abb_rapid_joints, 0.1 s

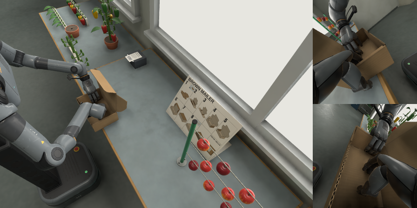R joints 11 40 -54 100 51 -41 -30, 419 -79 819, 1 1 -100, 32 95 1, 50, tips 17 14 123, 27 80 125, 6 80 124, -16 80 121. L joints 7 30 -37 95 64 -59 -62, 424 86 826, 0 -7 -100, -6 100 -7, 44, tips 17 -17 123, 26 -77 125, 6 -77 125, -15 -77 121. Torso joints 827. Base. Camera 324 -861 1895, 34 50 -80, 84 -54 2
T_ROB_R: MoveAbsJ [11.3,39.8,-53.6,100.3,51.2,-40.8,-30.3], vmax, fine, tool0;
T_ROB_R: g_MoveTo 49.6;
T_ROB_R: Set_thumb [16.9,13.6,123.1];
T_ROB_R: Set_index [26.5,79.7,124.7];
T_ROB_R: Set_middle [5.6,79.6,124.4];
T_ROB_R: Set_ring [-15.5,79.7,121.0];
T_ROB_L: MoveAbsJ [7.5,30.0,-37.2,95.0,64.1,-59.3,-62.0], vmax, fine, tool0;
T_ROB_L: g_MoveTo 43.7;
T_ROB_L: Set_thumb [17.1,-16.6,123.3];
T_ROB_L: Set_index [26.3,-76.8,124.6];
T_ROB_L: Set_middle [5.6,-76.8,124.8];
T_ROB_L: Set_ring [-15.3,-76.9,121.2];
Set_torso [827.2];
Set_base [0.0,0.0,0.0];

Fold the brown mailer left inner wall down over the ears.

T_ROB_R: MoveAbsJ [11.4,39.5,-53.9,98.6,53.0,-39.2,-32.5], vmax, fine, tool0;
T_ROB_R: g_MoveTo 46.0;
T_ROB_R: Set_thumb [15.7,17.9,123.8];
T_ROB_R: Set_index [26.5,79.4,125.2];
T_ROB_R: Set_middle [5.6,80.4,124.2];
T_ROB_R: Set_ring [-15.7,79.6,121.0];
T_ROB_L: MoveAbsJ [7.9,29.9,-37.5,94.5,63.5,-59.3,-61.8], vmax, fine, tool0;
T_ROB_L: g_MoveTo 43.0;
T_ROB_L: Set_thumb [17.1,-16.7,123.3];
T_ROB_L: Set_index [26.2,-76.4,125.5];
T_ROB_L: Set_middle [5.6,-76.1,125.1];
T_ROB_L: Set_ring [-15.5,-76.7,121.2];
